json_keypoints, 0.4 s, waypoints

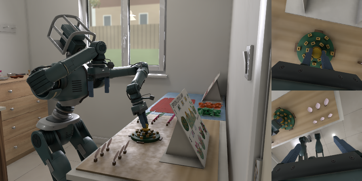R 377 -178 295, 0 0 -100, 0 -100 0, 110. L 497 69 83, 34 3 -94, 10 -100 0, 29. Base. Camera 1065 -1068 496, -48 86 -17, 88 48 0
{"right": {"points": [376.7, -177.7, 415.3, 376.7, -112.7, 295.3, 376.7, -242.7, 295.3]}, "left": {"points": [456.3, 65.7, 195.9, 499.8, 44.8, 83.3, 495.0, 93.8, 83.2]}, "base": [0.0, 0.0, 0.000]}

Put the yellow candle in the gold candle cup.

{"left": {"points": [456.3, 65.9, 195.3, 500.1, 39.2, 82.7, 494.8, 99.2, 82.5]}, "base": [-0.1, 0.1, 0.000]}
